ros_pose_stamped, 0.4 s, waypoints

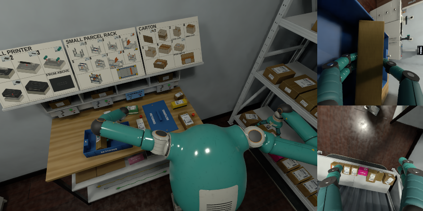R 199 -519 71, 0 0 -100, 87 50 0, 126, tips 0 -75 146, 12 74 147, -12 74 147. L 312 619 61, -46 71 -53, -6 57 82, 50, tips 0 34 145, 12 -33 147, -12 -33 146. Base. Camera -365 265 1084, 67 -5 -74, -11 -99 -3
right_pose: {position: {x: 0.1988, y: -0.5195, z: 0.0710}, orientation: {x: -0.500, y: -0.866, z: 0.001, w: 0.000}}
right_gripper: {position: 0.1261}
right_thumb: {thumb_x: 0.0000, thumb_y: -0.0749, thumb_z: 0.1456}
right_index: {index_x: 0.0115, index_y: 0.0737, index_z: 0.1467}
right_middle: {middle_x: -0.0115, middle_y: 0.0737, middle_z: 0.1467}
left_pose: {position: {x: 0.3115, y: 0.6192, z: 0.0615}, orientation: {x: 0.137, y: -0.864, z: -0.443, w: 0.195}}
left_gripper: {position: 0.0497}
left_thumb: {thumb_x: 0.0000, thumb_y: 0.0339, thumb_z: 0.1449}
left_index: {index_x: 0.0115, index_y: -0.0329, index_z: 0.1465}
left_middle: {middle_x: -0.0115, middle_y: -0.0327, middle_z: 0.1464}
base: {forward: 0.0000, left: 0.0000, turn_left: 0.000}

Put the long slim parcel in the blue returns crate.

right_pose: {position: {x: 0.1988, y: -0.5196, z: 0.0709}, orientation: {x: -0.500, y: -0.866, z: 0.001, w: 0.000}}
right_index: {index_x: 0.0115, index_y: 0.0736, index_z: 0.1468}
right_middle: {middle_x: -0.0115, middle_y: 0.0736, middle_z: 0.1468}
left_pose: {position: {x: 0.3116, y: 0.6195, z: 0.0517}, orientation: {x: 0.137, y: -0.864, z: -0.443, w: 0.195}}
left_gripper: {position: 0.0347}
left_thumb: {thumb_x: 0.0000, thumb_y: 0.0050, thumb_z: 0.1359}
left_index: {index_x: 0.0115, index_y: -0.0099, index_z: 0.1406}
left_middle: {middle_x: -0.0115, middle_y: -0.0097, middle_z: 0.1405}
